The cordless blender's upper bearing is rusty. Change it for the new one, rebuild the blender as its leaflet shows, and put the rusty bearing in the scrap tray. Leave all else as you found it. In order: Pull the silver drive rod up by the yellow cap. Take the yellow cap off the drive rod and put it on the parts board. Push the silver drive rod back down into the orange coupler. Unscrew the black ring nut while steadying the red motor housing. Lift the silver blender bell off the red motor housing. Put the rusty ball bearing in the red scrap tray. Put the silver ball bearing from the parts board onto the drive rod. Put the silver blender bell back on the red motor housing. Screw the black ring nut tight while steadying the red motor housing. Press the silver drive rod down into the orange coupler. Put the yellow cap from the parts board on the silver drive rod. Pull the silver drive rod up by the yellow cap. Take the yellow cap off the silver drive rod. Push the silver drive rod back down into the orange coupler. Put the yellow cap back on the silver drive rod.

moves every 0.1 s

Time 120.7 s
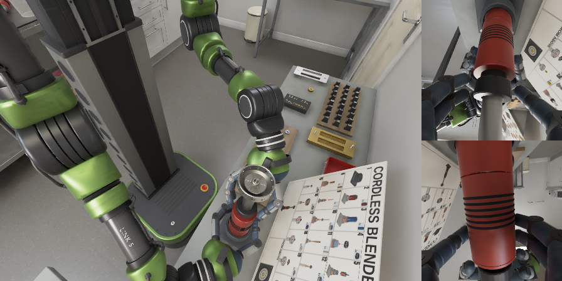C552 R519635292547513587412501547053t500465645i512535646m488535646e437570305 L520620294462577449581501441059t500539645i512463646m488463646e490575412

R502499500499481500500 L503497497498535499500
R501499501499486500500 L501497498498525499500
hold
L500498501499506500500
hold
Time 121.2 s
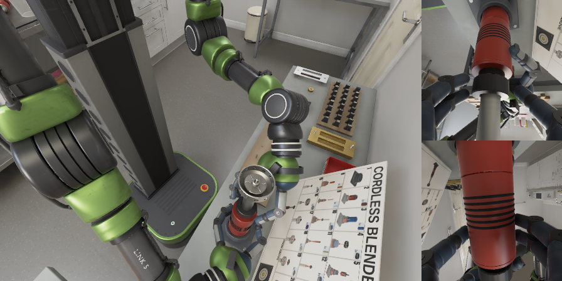C552 R519635292534514593406501534053t500465645i512535646m488535646e447564293 L520619294450577460562499421059t500539645i512463646m488463646e494574405

hold
hold
R500500502500500500500 Lt500495500i500505500m500505500
L500499501500499500500
R499499502500501500500 L499499501500498500500t500495500
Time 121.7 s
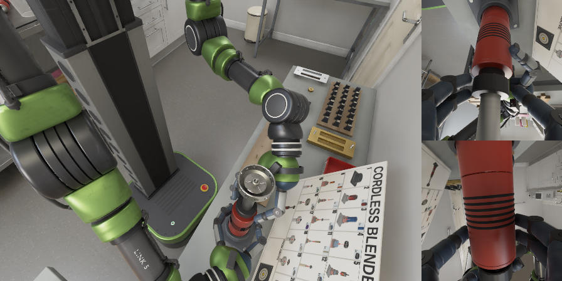C552 R519635292534514593406501534053t500465645i512535646m488535646e447564293 L520619294450577460562499421052t500535645i512466646m488466646e494574405

L499499502500497500500t500495500i500505500m500505500
R499499502500502500500 L499500502500497500500t500495500i500505500m500504500
R499499502500502500500 L499500501500497500500t500495500i500505500m500504500
R499500502500504500500 L499499501500494500500t500495500i500501500m500504500
R499500502500506500500 L499499502500488500500t500499500m500500501
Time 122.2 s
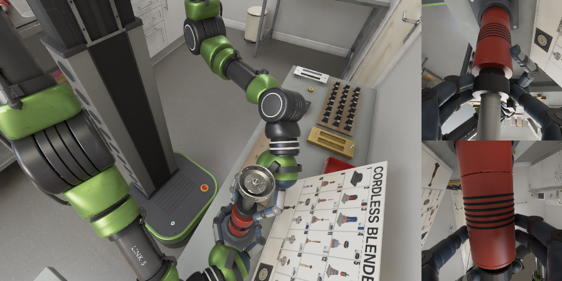C552 R519635292536514592407501537053t500464645i512535646m488535646e445565295 L520619294452577457566499425043t500530646i512470647m488470646e493574406

R499500502500511500500 L498500503500479500500t500494498i500505499m500504499
R498500502500515500500 L497500503500471500500t500488497i500511498m500509498
R497499503500518500500 L496500504500466500500t500483495i500514497m500513497
R497499502500520500500 L496499503500464500500
R498499502500520500500 L497499502499463500500m500512497
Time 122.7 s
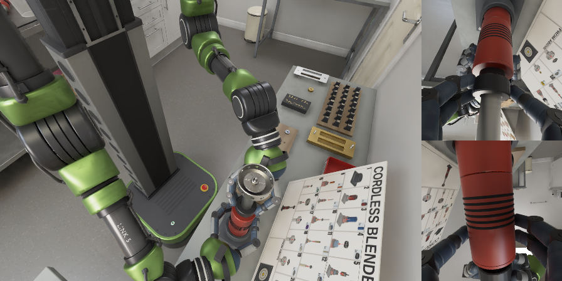C552 R519635293554514583416501554053t500464645i512535646m488535646e435571308 L520619294473577442590500457041t500529645i512471646m488472646e489575414

R498500502500521500500 L497499502499463499500
R498500502500521500500 L497499502499462499500
R498499503500521500500 L497499502500462499500
R498499502500520500500 L497499501500462499500
R499499502500520500500 L497499500500462500500
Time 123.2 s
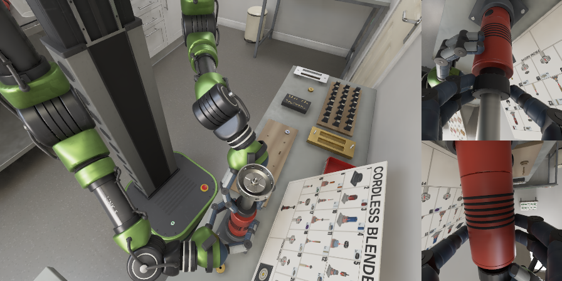C552 R519635293574514566433500574053t500464645i512535646m488535646e424574322 L519619294505577437600499507041t500529645i512471646m488472646e489575415

R499500502500520500500 L497499500499462500500
R499499503500521500500 L497499500499462500500
R498499503500521500500 L496499500500462499500
R498499503500520499500 L496499499501462499500
R498499503500520499500 L496499499501463500500
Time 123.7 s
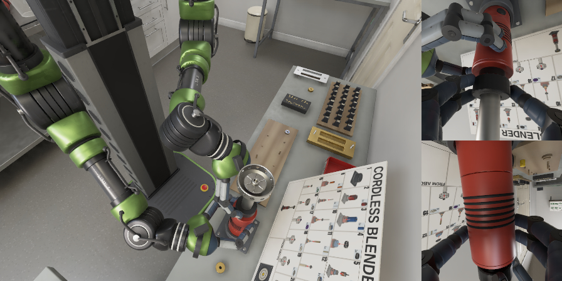C552 R519635293589514544456501590053t500464645i512535646m488535646e414574334 L519619294537577447583499556041t500529645i512471646m488472646e489574402

R498499503500519499500 L496499499500464500500
R499499503500517500500 L497499499500468500500
R499500503500514500500 L497499500500474500500
L498499501501483500500
R499500502500505500500
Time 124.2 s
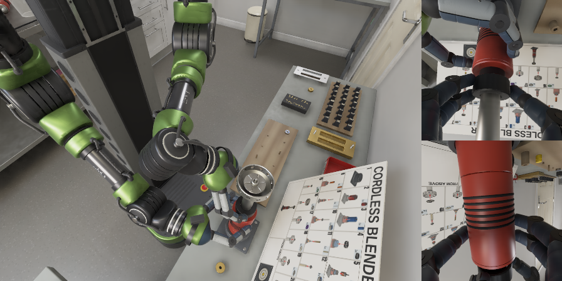C552 R518635293596514526474501597053t500464645i512535646m488535646e407573338 L519619294554576465556499583041t500529645i512471646m488472646e487571386

hold
hold
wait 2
R500500501500500500500 Lt500492498i500507499m500506499
R500499501500499500500 L500499501499503500500t500501500i500501500m500501500
R500499500500495500500 L500499501499510500500t500502500i500499500m500499500
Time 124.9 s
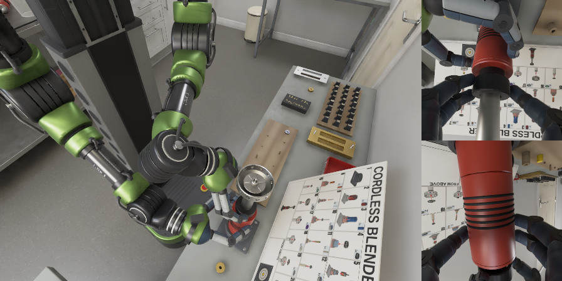C552 R518635293596514525475501597053t500464645i512535646m488535646e406573338 L519619294554577465555499583042t500530645i512471647m488471646e487570385

R501499500500490500500 L501499502500520500500t500502500i500497500m500497500
R501499499500483500500 L502500503500533500500t500503500i500496500m500496500
R502499498500477500500 L504500504500544500500t500506500i500493500m500493500
R502500498500473500500 L504500504499552500500t500507500m500493500
R502500498500472501500 L504499504499555500500t500505500m500495500
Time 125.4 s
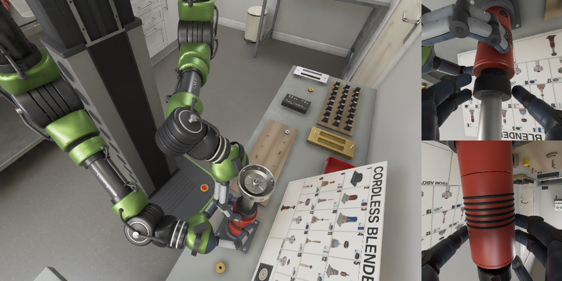C552 R519635293588513546454501589053t500464645i512535646m488535646e414574333 L519620294533578446586499551055t500537645i512465647m488465646e489574401

R501500498500471501500 L504498504499556500500
R501500498500471501500 L504498503499556500500
R502500498500472501500 L504498502498553499500i500499500
R502500498500473500500 L504497501497550499500
R502499498500475500500 L505497500497546499500
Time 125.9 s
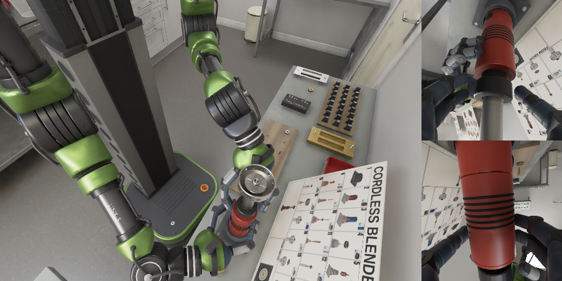C552 R519635293567514573427501568053t500464645i512535646m488535646e428574317 L519620294490578438599501485059t500539645i512463646m488463646e489575416

R502499499500476500500 L505497499497544500500
R502499499499477500500 L506497498498542499500
R502499499499479500500 L505497497498540499500
R502499500499481500500 L503497498498536499500
R501499500500487500500 L502497498498525500500
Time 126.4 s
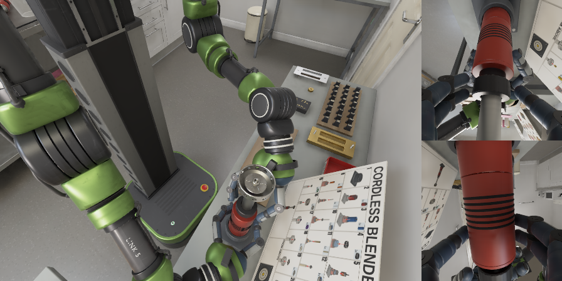C552 R519635292540514591408501540053t500464645i512535646m488535646e443567298 L520620294455577455571500429059t500539645i512462646m488463646e492574408

L500497500498514500500
L500498501499506500500
hold
hold
hold
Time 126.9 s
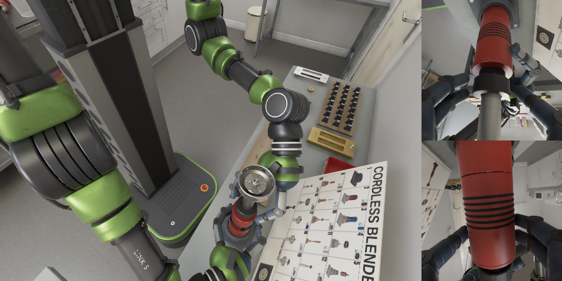C552 R519635292534513593406501534053t500464645i512535646m488535646e447564293 L520619294450577460561499421059t500539645i512462646m488463646e494574405

Lt500495500i500505500m500505500
L499500501500499500500
R499499502499501500500 Li500505500m500505500
Lt500495500i500505500m500505500
R499499502500502500500 L499499501t500495500i500505500m500505500
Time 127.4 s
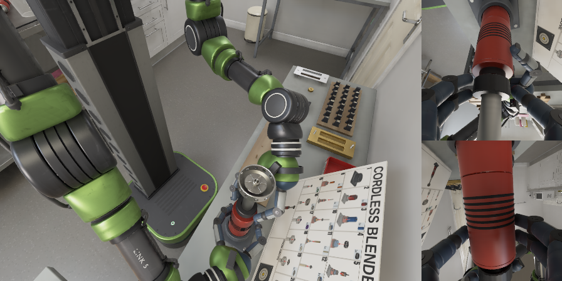C552 R519635292534514593406501535053t500464645i512535646m488535646e446564294 L520619294450577460562499421049t500534645i512468647m488468647e494574405

R499499502500502500500 L499499501500499500500i500505500m500505500
R499500502500504500500 L500499501500498500500t500496500i500505500m500505500
R499499502500507500500 L500499501500496500500t500500501i500501500m500501500
R498500502500513500500 L499499502500493500500t500494499i500505499m500504499
R497500503500517500500 L499499502500491500500t500487497i500509498m500509498
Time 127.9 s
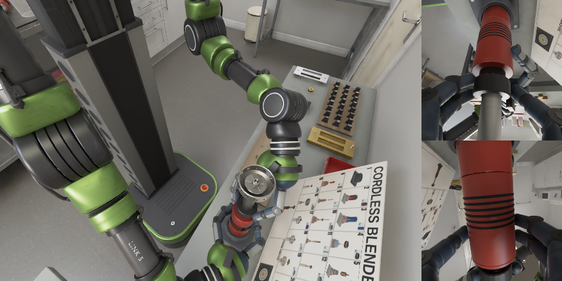C552 R519635292541514590409501541053t500464645i512535646m488535646e442568299 L520619294452577458565499424043t500531646i512470647m488471647e493574406

R496499503500520500500 L498499502500489500500t500483495i500513497m500512497
R496499503500522500500 L499499501500489500500m500512497
R497499503500522500500 L499500502500489500500t500484496i500514497m500514497
R497499503500523500500 L499500501500489500500
R498499503500523500500 L499500501499488500500
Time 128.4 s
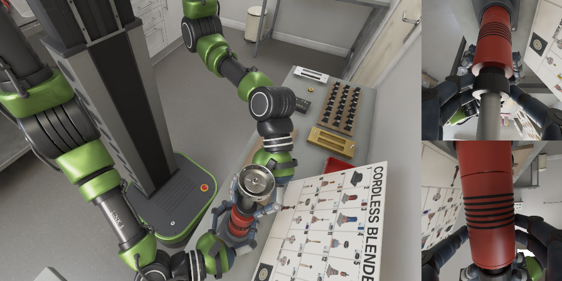C552 R519635293564514576424501564053t500464645i512535646m488535646e428574317 L520619294458577451575499434040t500529645i512471647m488472647e491575410

R498499503500523500500 L498500502500488500500
R497499503500522499500 L498499502500488500500
R497499503500522499500 L498499502500489500500
R498499503500522499500 L499500501500489500500
R498499503500522500500 L499500501500489500500
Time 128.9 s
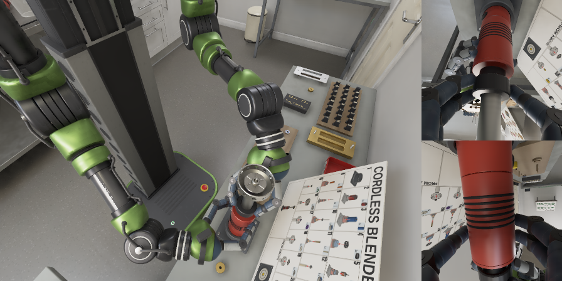C552 R519635293584514553446501584053t500464645i512535646m488535646e417575331 L520619294467577445585500447040t500529645i512471647m488472647e489575413

R498499503500522500500 L499499501500489500500
R498499503500521500500 L499499502499489499500
R498499503500519500500 L499499501499490499500
R498499503501515500500 L499499501499492500500
R498500502501510500500 L499499501500495500500
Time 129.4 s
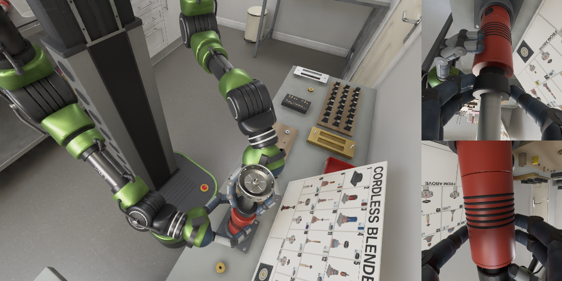C552 R518635293595514529471501596053t500464645i512535646m488535646e408573338 L520619294475577441592499460040t500529645i512471647m488472647e489575415

L499499501500497500500
L499498501
hold
hold
hold
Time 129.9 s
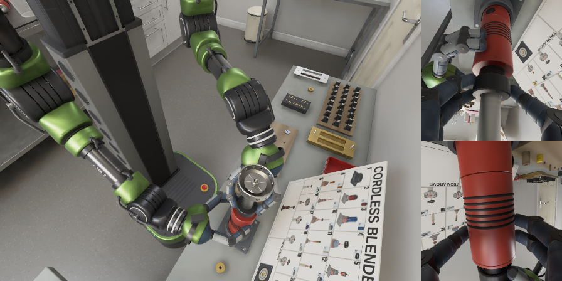C552 R518635293596514525475500597053t500464645i512535646m488535646e406573338 L520619294477577440593499462040t500529645i512471647m488472647e488575416

hold
hold
R499500500 L499498500
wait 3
Rt500514497i500489499m500489499 Lt500488497i500510498m500510498
Rt500505499i500496500m500496500 Lt500496499i500504499m500503499
Rt500499500i500501500m500501500 Lt500501500i500499500m500499500
Rt500498500i500502500m500502500 Lt500502500i500498500m500498500
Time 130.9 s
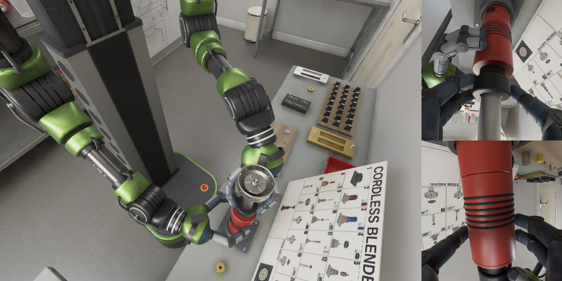C552 R518635293596514525475500597056t500463645i512536647m488536646e406573338 L520618294477577440593499462043t500531645i512470647m488471647e489575416

Rt500497500i500503500m500503500 Lt500503500i500497500m500497500
Rt500496500i500504500m500504500 Lt500504500i500496500m500496500
Rt500488500i500511500m500512500 Lt500508500i500493500m500492500
Rt500484500i500516500m500516500 L499500501t500506500
hold
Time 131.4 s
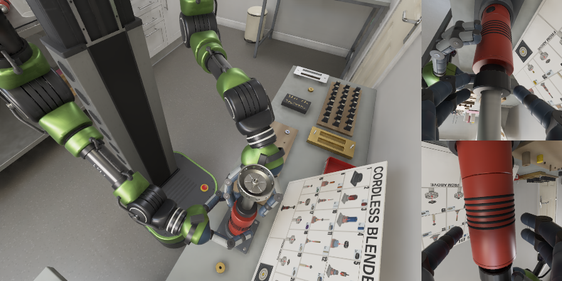C552 R518635293596514524475500597083t500449646i512549647m488549647e406573338 L520618294477577440593499462058t500538645i512463647m488464647e489575416

hold
hold
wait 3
L500499502
L503494510
R499498501 L507489519
